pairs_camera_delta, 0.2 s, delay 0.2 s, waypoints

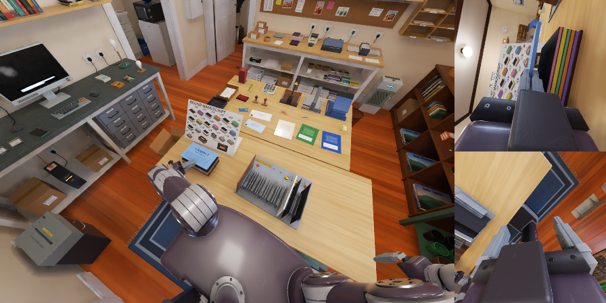R 522 390 470, 1 59 81, 39 74 -55, 94. L -218 70 981, 87 -40 28, 2 61 80, 7. Base. Head 33 54. Camera 916, 0 -59 -81

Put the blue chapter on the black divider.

R: position x=+1 y=+0 z=+0 rotation rx=+0.1 ry=-0.3 rz=-0.1 | L: position x=+0 y=+4 z=+6 rotation rx=-3.5 ry=-1.6 rz=+1.2 grip=-7 | base forward=+0 left=+0 turn_left=+0.0
